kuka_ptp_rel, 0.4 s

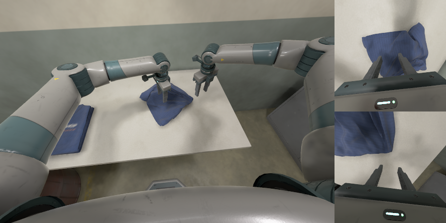R joints 89 40 -107 95 -98 74 -150, 654 -266 989, 7 -7 -100, 44 -89 9, 56. L joints 77 10 -92 80 72 -81 5, 660 -24 961, 11 0 -99, 91 40 10, 60. Torso joints 846. Base. Head -5 55. Camera 129 -8 1560, 57 -5 -82, -9 -100 0

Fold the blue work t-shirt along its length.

R: PTP_REL {A1 1.22, A2 3.78, A3 1.48, A4 1.33, A5 4.28, A6 1.65, A7 -1.08}
L: PTP_REL {A1 -1.96, A2 1.82, A3 1.06, A4 6.50, A5 1.39, A6 -2.63, A7 10.98}
